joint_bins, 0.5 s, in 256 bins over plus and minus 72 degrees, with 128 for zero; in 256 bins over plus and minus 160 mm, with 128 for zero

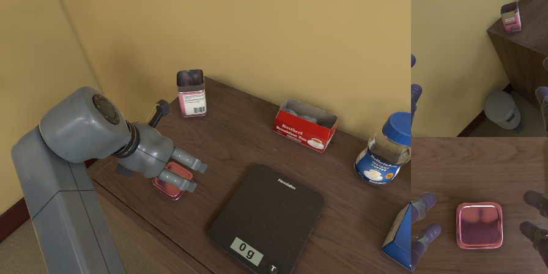R joints 31 19 -57 111 13 -97 149, 625 5 67, 46 0 -89, 0 -100 0, 106, tips 22 -62 176, 22 63 176, -22 63 176, -22 -63 176. L joints -39 39 57 119 -80 62 -163, 514 460 286, 81 -38 -44, -56 -71 -42, 151, tips 22 88 176, 22 -88 176, -22 -88 176, -22 88 176. Torso joints 680. Camera 414 -279 548, 49 42 -76, 59 -80 -7

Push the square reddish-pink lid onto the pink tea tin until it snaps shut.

126 129 126 123 127 136 129 149 128 129 128 128 121 128 128 121 128 128 135 128 128 128 128 128 128 128 128 255 128 128 128 128 128 128 128 128 128 128 128 128 128
